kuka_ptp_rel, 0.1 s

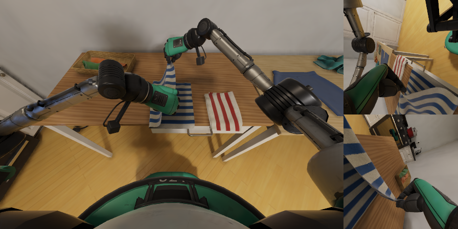R joints 69 18 -52 65 82 -59 -73, 649 6 977, 47 15 -87, -8 99 13, 0, tips 13 40 126, 16 53 126, 6 45 63, -10 43 56, -22 42 51. L joints 55 49 -59 137 65 -64 -43, 363 11 975, 54 -9 -84, 32 94 10, 0, tips 7 -51 122, 20 -35 119, 6 -47 62, -10 -43 56, -22 -42 51. Torso joints 276. Base. Head 0 52. Camera 113 0 1317, 54 0 -84, 0 -100 0

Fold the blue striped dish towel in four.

R: PTP_REL {A1 -0.77, A2 0.75, A3 0.76, A4 -0.22, A5 1.11, A6 -0.30, A7 -1.87}
R: GRIP(0.3)
L: PTP_REL {A1 0.06, A2 -2.65, A3 -1.77, A4 -0.57, A5 -4.45, A6 -1.42, A7 2.51}
